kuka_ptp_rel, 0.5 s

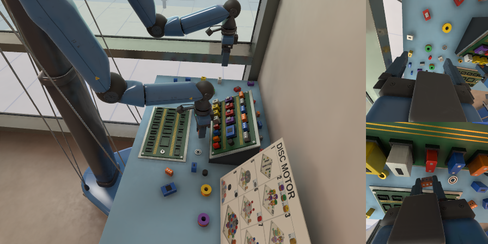R joints -21 9 74 0 -83 5, 460 -74 44, 0 0 -100, 26 -96 0, 29. L joints 7 20 88 0 -108 -7, 550 275 207, 0 0 -100, 0 -100 0, 94. Torso joints 830. Base. Camera 452 -717 761, -8 69 -72, 99 10 0

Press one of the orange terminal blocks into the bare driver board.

R: PTP_REL {A1 -9.78, A2 -1.60, A3 5.15, A4 -0.06, A5 -3.87, A6 16.39}
R: GRIP(0.2)
L: PTP_REL {A1 -0.02, A2 0.04, A3 -0.09, A4 -0.01, A5 0.03, A6 0.02}
